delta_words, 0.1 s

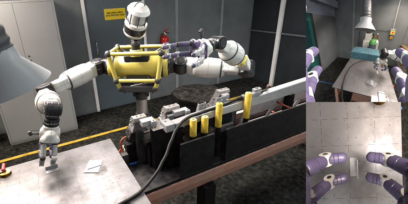R -682 867 1191, -28 95 -14, -42 1 91, 44, tips 29 -35 210, 29 35 211, -29 35 211, -29 -35 210. L 130 307 1346, -78 7 -62, -62 -4 78, 202, tips 29 117 235, 29 -117 234, -29 -117 234, -29 117 234. Camera 938, -2 40 92, 100 5 0

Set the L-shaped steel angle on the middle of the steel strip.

R left 6 up 1 tipleft 1 close 1t500500500i500500500m500501500r500499500 L right 0
